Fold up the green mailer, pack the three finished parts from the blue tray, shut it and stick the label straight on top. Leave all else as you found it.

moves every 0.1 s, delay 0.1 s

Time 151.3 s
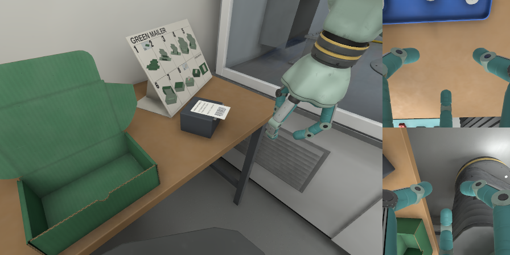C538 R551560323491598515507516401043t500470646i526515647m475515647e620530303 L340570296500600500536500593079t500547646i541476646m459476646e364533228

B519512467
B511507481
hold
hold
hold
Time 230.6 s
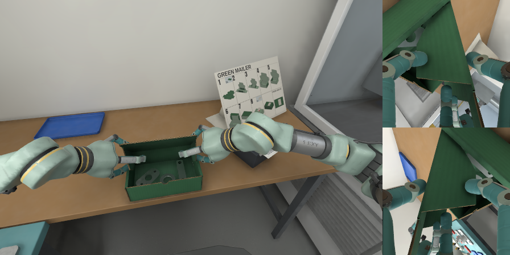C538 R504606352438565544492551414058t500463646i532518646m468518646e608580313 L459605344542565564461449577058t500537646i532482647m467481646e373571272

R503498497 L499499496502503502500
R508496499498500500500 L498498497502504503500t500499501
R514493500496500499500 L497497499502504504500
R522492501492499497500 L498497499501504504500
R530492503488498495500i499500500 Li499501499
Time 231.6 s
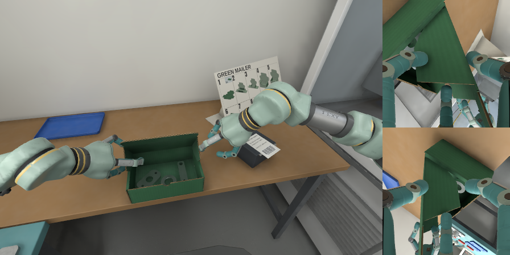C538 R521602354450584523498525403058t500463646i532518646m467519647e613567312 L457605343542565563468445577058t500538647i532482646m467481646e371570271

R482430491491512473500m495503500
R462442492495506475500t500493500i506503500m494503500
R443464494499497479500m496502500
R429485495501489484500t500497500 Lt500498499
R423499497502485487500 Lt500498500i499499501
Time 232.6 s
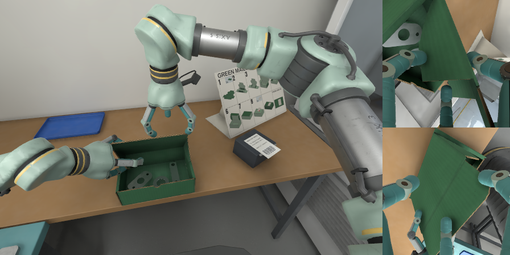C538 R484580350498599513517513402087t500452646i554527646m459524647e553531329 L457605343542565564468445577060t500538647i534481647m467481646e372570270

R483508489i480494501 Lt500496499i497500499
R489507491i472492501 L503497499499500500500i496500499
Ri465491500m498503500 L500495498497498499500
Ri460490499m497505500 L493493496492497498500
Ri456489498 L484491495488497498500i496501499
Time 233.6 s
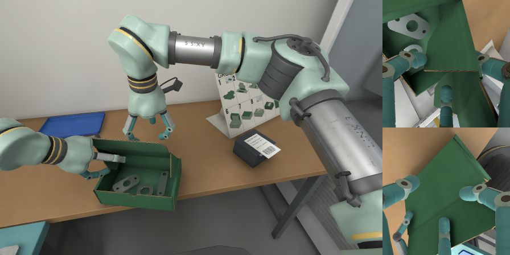C538 R478583346498599513518513403065t500452646i519517642m457523647e548532329 L444604341543577547463467587062t500541647i532480646m467481647e368563265

R496499499i520506503m501500500 L483502517474499459500t500509499i513493500m489494500
R491499498m500497499 L490503519478497454500t500505500i508496501m493496500
R487499496 L493503519481496453500t500514500i512494501m487493500
R485499495m499497500 L502505521484495454500t500507500i505498500m493498500
R486500495 L514512521485495458500t500513500i510495500m483495500
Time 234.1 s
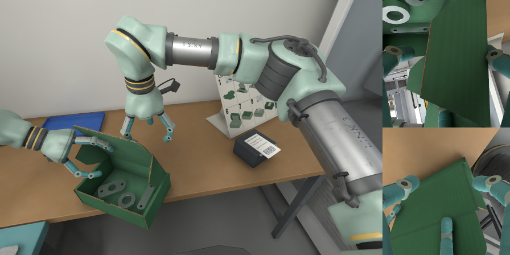C538 R475583346497599513518514403079t500452646i541524646m459523646e547532329 L437605346580556521462522590094t500558646i548472647m458469647e370573266

R490501496 L525518519487495466500t500517499i514492500m470495498
Rm495505500 L531521513t500524497i519489500m460494497
Rm492506500 L529517508t500512499m453496493
Rm488507500 L521508504t500500502m455500490
Rm485508501 Lt500494503m466504489
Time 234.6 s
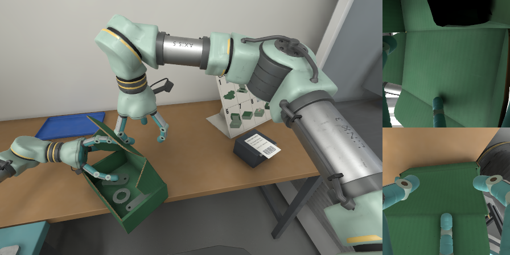C538 R472583346496599513518513403073t500452646i541524646m468520646e543532328 L445611353596521518474547584142t500589643i570460647m436450647e380590272

Rm486508501 Lt500494503m481505492
R500500498501500499500m491505500 Lm488504494
Rm498501500 Lt500496502m500503501
Rm501499500 Lt500498500m509505505
Rm502498500 Lt500499500m513506507
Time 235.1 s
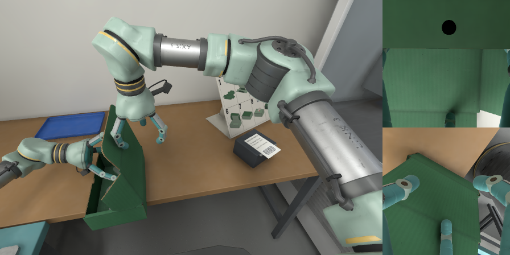C538 R471584345497599514518514403083t500452646i541524646m454527647e542532328 L447611353596521519473549583142t500582647i571459647m410457638e380590272

R504498500m503498500 L502499499500500500500m513505507
R507497500m503498500 Lt500501500m511499504
R514496501m503498500
R522495502 Lm504497501
R531495502t500503500i498498500m504498500 L500498499
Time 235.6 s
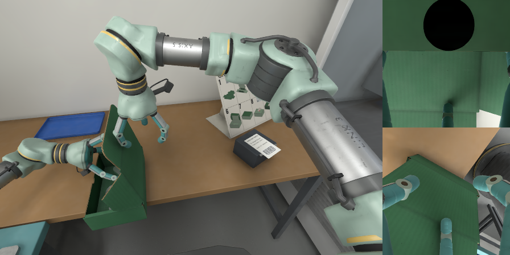C538 R473583345497599514518514403080t500452646i541524646m457525647e546532329 L447611353596520519473549583142t500582647i571459647m429460647e380590272

R541495501t500505500i495496500m505497499 L498494498
R547496498t500501500i499499500m501499500 L494490497
R550497495t500501500i499499500m501499500 L488485495
R551497494t500508499i491495499m509495499 L484482494
R551497494t500501500i499499500m502499500e547505497 L479482493
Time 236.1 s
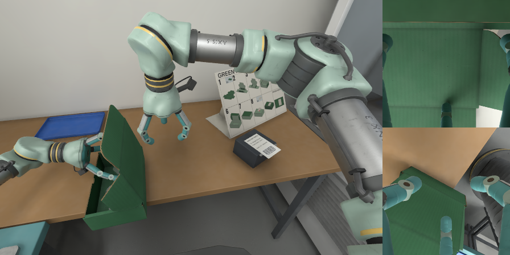C538 R490582345497599514518514403074t500455646i539522646m461522647e564531329 L444608353596521519473549583142t500582647i571459647m429459647e378588271

R548497495t500505500i496498500m504498500 L478485493
R540498496t500503500i496498500m504498500 L481489494
R530498497t500513498i484491496m516491496 L487493496
R517498498t500503500i498499500m502499500
Ri502501501 L498497499
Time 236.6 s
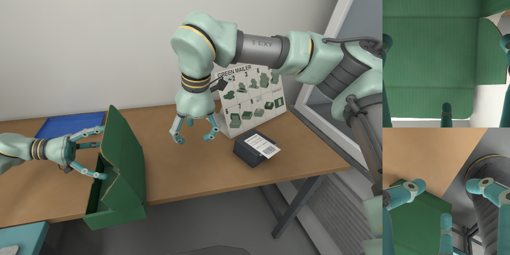C538 R507581344497599514518514403048t500466645i527515645m473516645e578532327 L436604351596521519473549583142t500582647i571459647m429459647e375585269

L500498499
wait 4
R502499499
R502498500 L502498498
hold
hold
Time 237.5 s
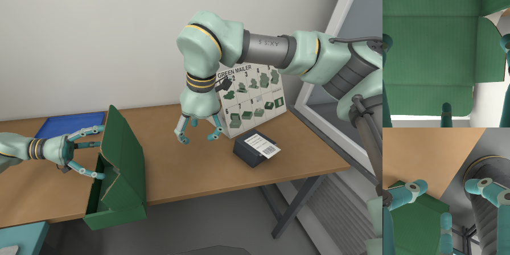C538 R508581344497599514518514403057t500464646i532518647m468519646e578532327 L436604351596520519473549583142t500582647i571459647m429459647e375585269

R502499499 L502498499
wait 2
R507501506497504504500 L499499493501501504500t500497500i498501500m503501500
R513504515494510508500 L497500485502503509500t500491500i492504500m508504500
R523508528489518515500 L493500474503505516500t500488500i490506500m510505500
R530511537485525521500 L491501466505508521500t500489500i490505500m509505500
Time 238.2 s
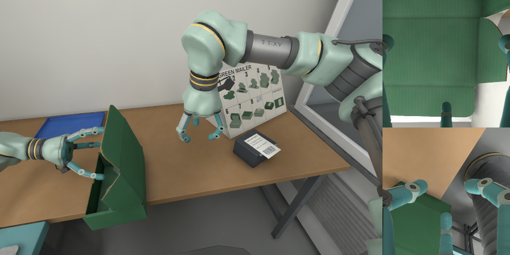C538 R510582347493599510512511401057t500464646i532518647m468519646e584537326 L435604348595526518472547584136t500576647i566462647m434462647e373582266

R536513544482529524500 L490502459506509526500t500492500i491505500m509505500
R538514546481531526500 L492505453507511530500t500494500i490505500m509505500e482468477
R538515546481531526500 L498509447508512535500t500495500i491506500m509505500e483466475
R537515546482531526500 L506513442509514539500t500495500i491506500m509505500
R537515545482531526500 L517516440509515542500t500494500i490506500m509505500
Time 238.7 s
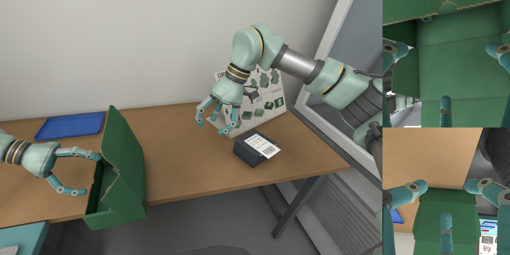C538 R523588365460591494471481406057t500464646i532518647m468519646e598555323 L431608330579561510469526592106t500564647i551470647m448470647e364570255

R536515544482530525500 L524517442510515542500t500492500i490505500m509505500
R530512538485526521500 L524516452509513536500t500492500i490505500m509506500
R523509530488520516500 L519513463507510528500t500491500i490506500m510506500
R513504518493512510500 L511507478504506517500t500492500i490506500m510506500
L505503489502503508500t500492500i491506500m511506500
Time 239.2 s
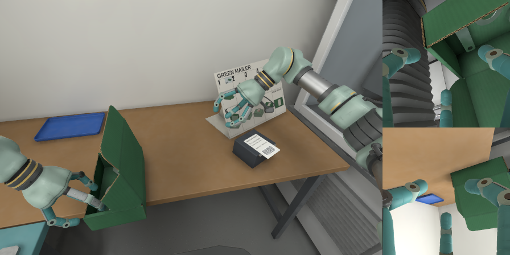C538 R534592381433574495451452427057t500464646i532518647m468519646e601564321 L437616310543590508479502598080t500554647i539477647m460477647e363564255

Lt500489500i495503500m505503500
Lt500488500i496502500m505503500
Lt500488499m503502499
Lt500495498i491505497m510506497
Lt500497500i499500500m501501500
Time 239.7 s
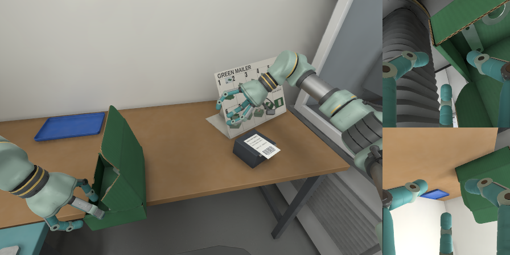C538 R535593383430571497450447431057t500464646i532518647m468519646e602566320 L439617308536593508481498598054t500536647i530483647m470483647e364563257

hold
R499499498 L500499499i504498501m496498501
L499499499t500499500
hold
hold
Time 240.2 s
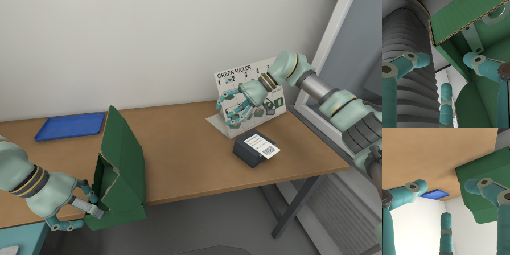C538 R535593383430571497450447431057t500464646i532518647m468519646e602566320 L439617308537593508481499598052t500534647i529483647m471483647e364563256

R500498499
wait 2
Rt500498500i501501500 L502504499
L503509500
L506518500
L507525501
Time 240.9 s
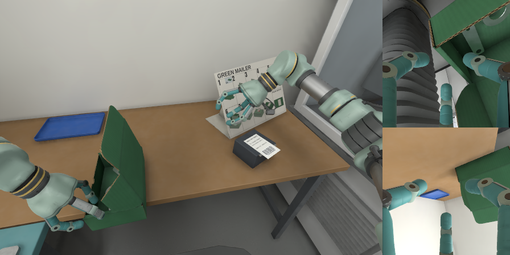C538 R535593383430571497450447431059t500462646i532519647m468519646e602566321 L439618308537593508481499598052t500534647i530483647m470483647e364564257

L508527501
L507526501
L505520500
L504515500t500496500i496502500m504502500
L502508500t500495500m505502500
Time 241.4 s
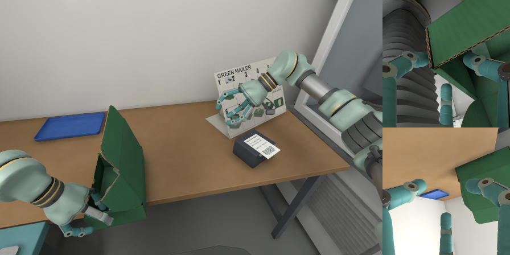C538 R535593383430571497450447431059t500462646i533519647m468519646e602566320 L442629309537593508481499598052t500534647i530483647m470483647e366569259

Lt500495500i496503500m505502500
Lt500495500i496503500m505503500
L501499500t500495500i496503500m504503500
L504499501500498500500t500495500i495502500m504503500
L508498502500496500500t500495500i495502500m505503500
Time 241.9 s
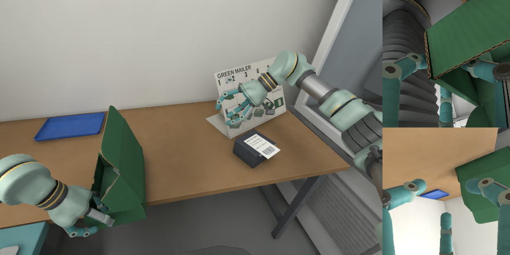C538 R535593383430571497450447431059t500462646i533519647m468519646e602566320 L442631309537593508481499598036t500526646i523487647m477487647e366571260

L516497504500491500500t500495500i495502500m505503500
L523497507500486500500t500495500i496503500m505503500
L531498511500482500500t500495500i496503500m505503500e516506530
L536499515500479500500t500495500i496503500m505503500e521509536
L540498518501478500500t500495500i495503500m504504500
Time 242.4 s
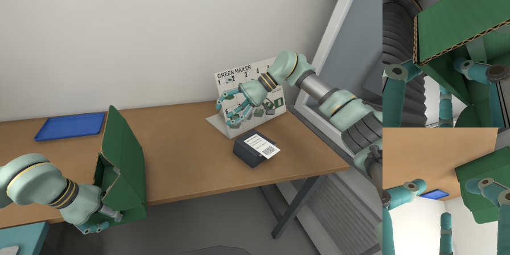C538 R535593383430571497450447431059t500462646i533519647m468519646e602566321 L450631312535593514465499594021t500518646i517490647m485490647e371573269

L541498519501477500500t500495500i495502500m504504500
L541498521500477500500t500500499i495503500m505504500
L540498522500477500500t500501499i495503499m505505499
L540498524500477500500i495503500m506505499
L539497525501478500500i495503500m505505499
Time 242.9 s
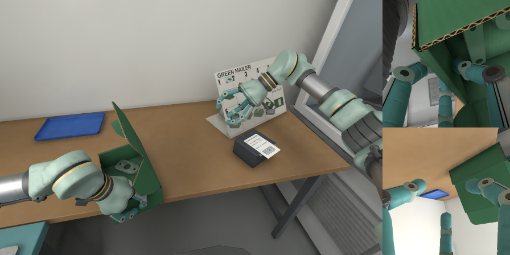C538 R535593383430571497450447431059t500462646i533519647m468519646e602565320 L467630321528593524437499578011t500518647i510494647m491493647e385578286

L538497526501478500500t500499500i496502500m505504499
L537498526501478500500t500499500i495503500
L537499526500477500500t500491496i489506493m510508493
L537499525500477500500t500482491i479512484m520513484e549501530
L537499525500476500500t500475486i472515475m527517475e551491530
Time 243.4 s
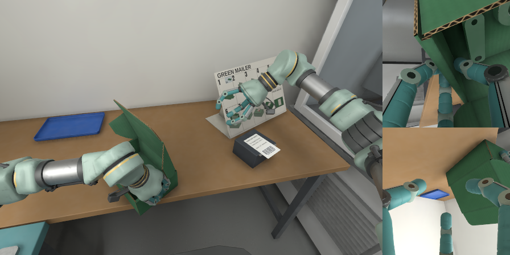C538 R535593383430571497450447431059t500462646i533519647m468519646e602565320 L482630333519593532415499553005t500518647i506497647m495496647e405580301

L537499525501476500500i473514477m526516477e551481529
L537499525501475500500m526516477e553477527
L537499526501475500500e554478523
L536500528501474500500e557484519
L534500530501474500500m524515479
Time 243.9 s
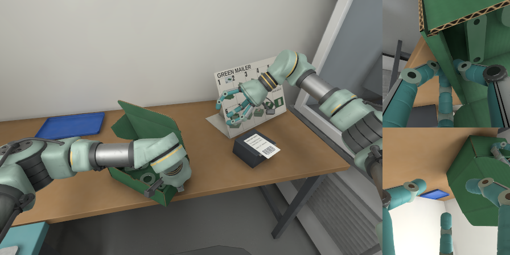C538 R535593383430571497450447431059t500462646i533519647m468519646e601565320 L496630343507593536403498524001t500516646i505499645m498497645e422573310

L529500529501475500500
L524499526501477500500
L517499520500482500500
L511498513500488500500
L505498507
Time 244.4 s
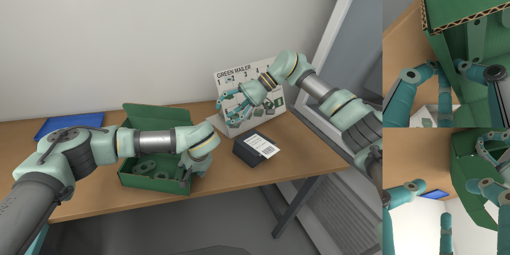C538 R535593383430571497450447431059t500462646i533519647m468519646e601565320 L508630355494593537401498488002t500517646i507498646m498496645e444570314

L502498502
L500498500501499500500
hold
hold
hold
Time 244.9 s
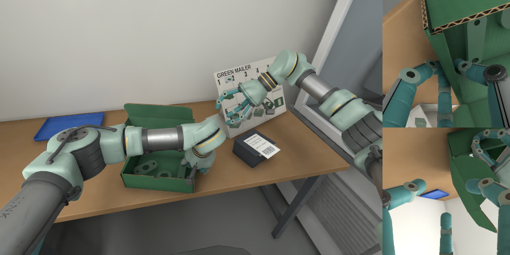C538 R534593383430571497450447431059t500462646i533519647m468519646e601565320 L509630357493593537401499484003t500517646i507498646m498496645e446570314

hold
hold
R498499497 L498498499
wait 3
L498498501500498500500
L497498503500495499500
L497498507500492498500
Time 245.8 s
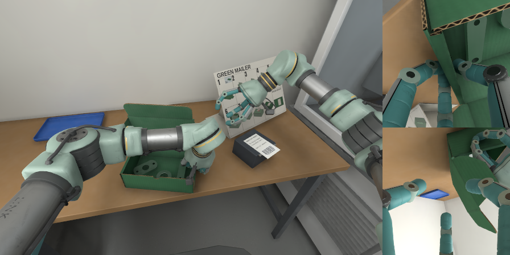C538 R534593382430571497450447431059t500462646i533519647m468519646e601566320 L508630357493593537401499484003t500517646i507498646m498496645e446570314

L497498510501489497500
L497498513501487497500
L497498514501486496500
L497498514501485496500
L497498513501486496500
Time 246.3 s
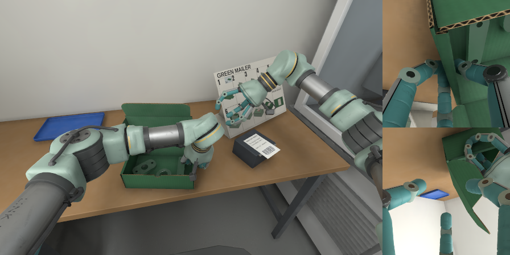C538 R534593382430571497450447431059t500462646i533519647m468519646e601566320 L507630362491593536405504468003t500516646i507498646m498495645e448572314

L497499511501488497500
L497499508501491498500
L497499505501494499500
hold
hold
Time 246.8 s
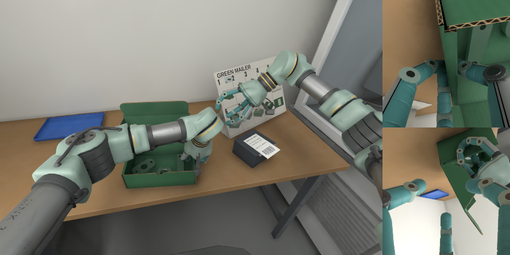C538 R534593382430571497450447431059t500462646i533519647m468519646e601566320 L506630367489593536411507455004t500516646i508499646m499495645e450572314

hold
L499498501
L498498504
L497498509
L497498512e507497500
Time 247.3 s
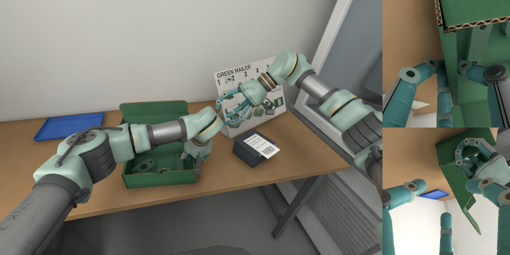C538 R534593382430571497450447431059t500462646i533519647m468519646e601566320 L506630368489593536411507454004t500516646i508499646m499495645e450572314

L497498511e508495501
L498499509501501500500t500482491i477511484m517513485e506493501
L500499503503507502500t500494498i492504496m506505496e502496501
L502498497506513505500t500501500i501500500m500499500
L503498491508519508500t500502500i502499500m499499500
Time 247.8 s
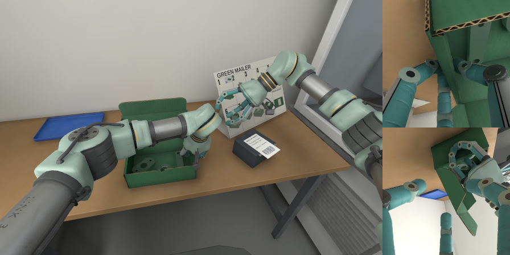C538 R534593382430571497450447431059t500462646i533519647m468519646e601566320 L506630372489592539409506460006t500518647i509498647m498495645e451569314

L503497487509521509500t500502499i503499499m498498499
L503496486509520509500t500503499i503498499m497498499
L502495487508517507500t500512500i513491500m483492501
R499498498 L501494487505511505500t500515500i513490501m481492502
L501490486t500511500
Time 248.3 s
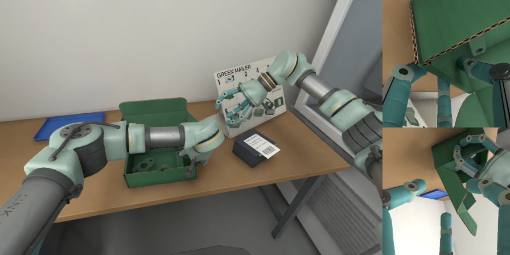C538 R534593382430571497450447431059t500462646i533519647m468519646e601566320 L507629367491585552401499485030t500530647i519491646m485489646e447567314

L502484482t500501500i505495500m491497501
L502477477i504496500m494498500
L500466472498500499500t500496500
L493457469496501498500
L471459470494505496500
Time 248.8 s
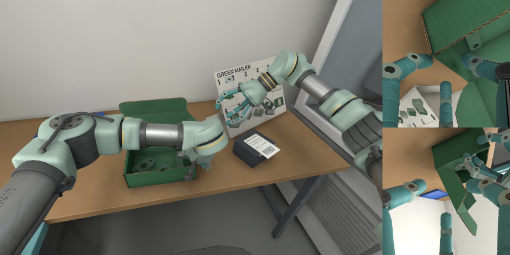C538 R534593382430571497450447431059t500462646i533519647m468519646e601566320 L508620359492585552401498487043t500531647i526485647m475485646e445562315

L448468471493510494500t500502500i502499500m497499500
L428476473492513492500i502499500
L419480474492515491500
L415482476493516489500t500501500
R499498499 L414483481495517488500t500503500i503498500m497498500
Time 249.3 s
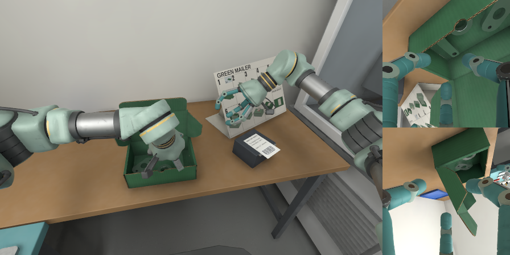C538 R534593382430571497450447431059t500462646i533519647m468519646e602566320 L482608347510590542400509504048t500532647i528484647m472484646e408557305

R497499501 L414482490496518485500
R492500504500501500500 L413480500498519482500t500504500i503498500m497498500
R485501509 L413480508499519480500t500504500i503498500m497498500
R480502513500502500500 L412480514501519478500
R480502514 L415480517502519478500
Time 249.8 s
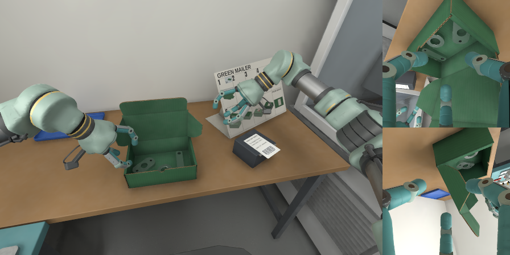C538 R531593386430571497449447432059t500462646i533519647m468519646e597565323 L447600347542585531410533529058t500538647i532481647m468481647e376564278

R484502511 L420480521502519478500m499500500
R491501506 L438483530502515483500
L457487540502511488500
L473491547502507493500
L484495546
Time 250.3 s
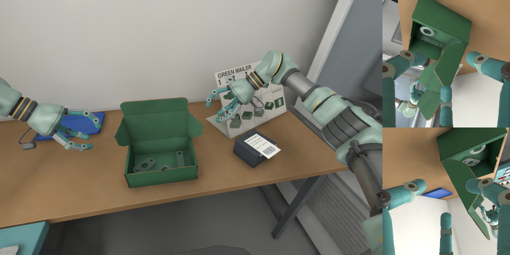C538 R527594389430571498449447432059t500462646i533519647m468519646e593565325 L424594359565572522427551545060t500538647i533481647m467481647e374564275

L491497538
L497498523
hold
hold
hold
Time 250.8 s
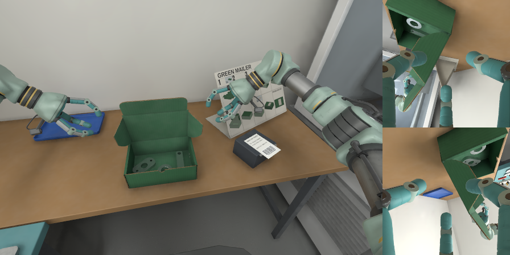C538 R527594389430571498449447432059t500462646i533519647m468519646e593565324 L420594371567571521429553547060t500538647i533481647m467481647e384561287

hold
hold
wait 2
R501498499 L502500498
hold
hold
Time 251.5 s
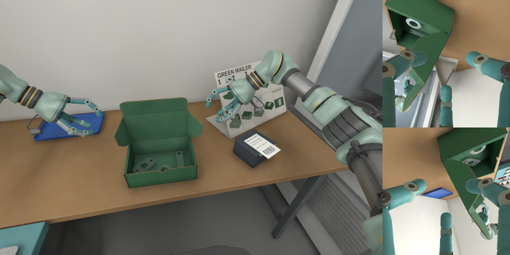C538 R527594389430571498449447432059t500462646i533519647m468519646e593565325 L421594371567571522429552547060t500538647i533481647m467481647e384561288

hold
L507501489501501504500t500498500i498501500m501501500
R500499498 L514504478502502509500t500496499i495503498m505503499
L523507464504503515500t500489497i485509495m514508496
L528508456505503519500t500495500i496503500m504502500
L534510451506504522500t500492501i498501501m503501501
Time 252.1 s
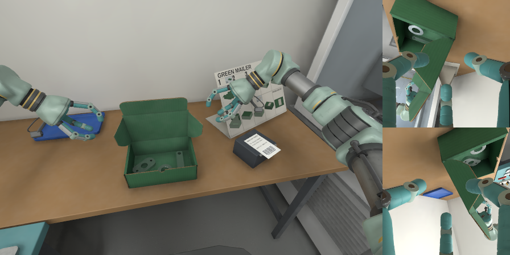C538 R527594389430571498449447432059t500462646i533519647m468519646e593565324 L425596364559578522425543550043t500531645i524486644m475486645e378562280

L542514450508505527500t500499502i500500502m501500502
L552519456509507532500t500493501i493504501m507504501
L563522475510508537500t500497499i496502499m503502499
L570523498510508538500t500490497i490506496m510506496
L570525518510508537500t500495500i497502500m504502500
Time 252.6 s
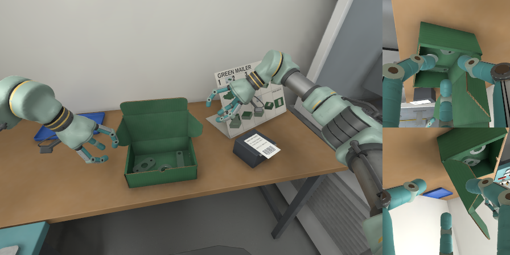C538 R527594389430571498449447432059t500462646i533519647m468519646e593565325 L444604348523593529420502559032t500525646i520488646m479488646e382556286

L561528530509507532500t500490501i492505501m508505501
L539533534507504522500t500496501i497501501m503502501
L518538533504502512500t500491496i488507494m512507494e544512528
Re496499502 L502542528502501505500t500497500i497501500m503502500e524524514
L495540521t500495498i494504497m506504497
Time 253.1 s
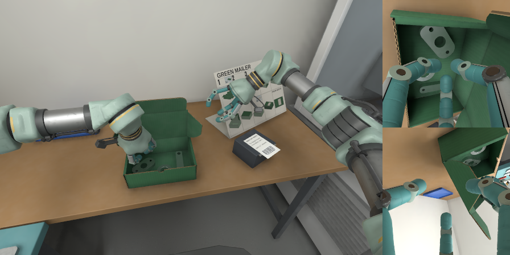C538 R527594389430571498449447432059t500462646i533519647m468519646e592565324 L461618361492592537429468563008t500513644i510494643m490494644e405555304

L495533514t500504502i506497503m495497503
L496523508t500499500i500500501m501500500
L498512503t500493497i491505496m509505496
Lt500499501i500500502m500500502
Lt500497499i496503498m504502498
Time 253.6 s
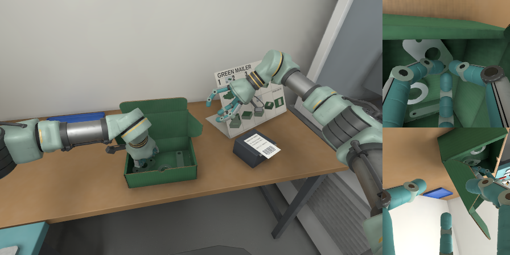C538 R527594389430571498449447432059t500462646i533519647m468519646e593565324 L460630366491592538430467564001t500509644i507496644m493496643e408562305

Lt500504503i504497503m495497503
hold
hold
Lt500501500
hold
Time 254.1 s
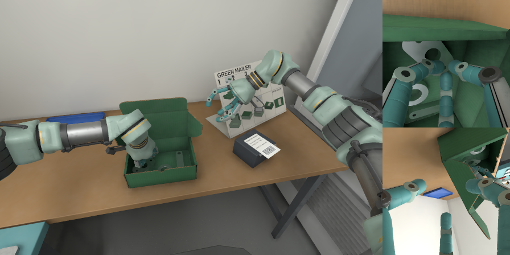C538 R527594389430571498449447432059t500462646i533519647m468519646e593565325 L460630366491592538430467564009t500513647i511494647m489494646e408562305

L498498498
R498498498
hold
L499499499
hold
hold
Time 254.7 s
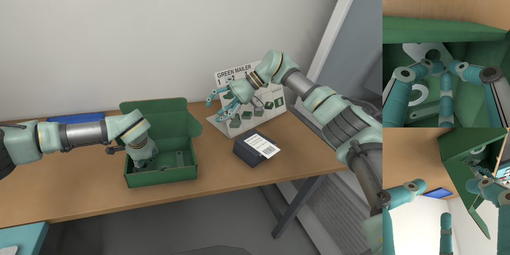C538 R527594389430571498449447432059t500462646i533519647m468519646e593565325 L460630366491592538430467564009t500513646i511493647m489493646e407562305

L499503500
L498506500
L498511500
L498513500
L499512500
L500508500
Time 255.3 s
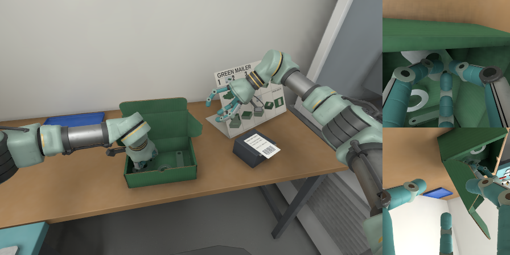C538 R527594389430571498449447432059t500462646i533519647m468519646e593565325 L460634366491592538430467564009t500513646i511493647m489493646e408565305

L502504500
L505501500
L508500501
L511500502
L510500502
